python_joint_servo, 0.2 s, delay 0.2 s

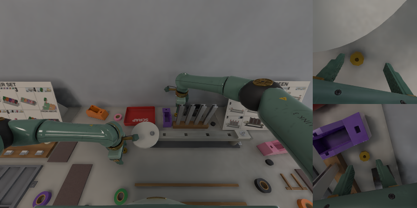R joints 90 15 -109 57 120 -82 -17, 587 -139 81, -1 0 -100, 99 -14 -1, 46. L joints 72 45 -104 123 83 -89 21, 328 173 29, -1 0 -100, -100 -1 1, 82. Torso joints 338. Base. Head 0 47. Camera 146 0 594, 68 0 -73, 0 -100 0
right.servo_j([1.569, 0.262, -1.909, 0.988, 2.095, -1.429, -0.298])
right.gripper.move(0.046)
left.servo_j([1.251, 0.787, -1.812, 2.140, 1.454, -1.551, 0.370])
left.gripper.move(0.082)
torso.move(0.338)
base.move(0.000, 0.000, 0.000)
head.move(0.001, 0.821)

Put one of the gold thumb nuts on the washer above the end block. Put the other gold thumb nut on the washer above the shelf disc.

right.servo_j([1.464, 0.210, -1.895, 0.859, 2.032, -1.361, -0.377])
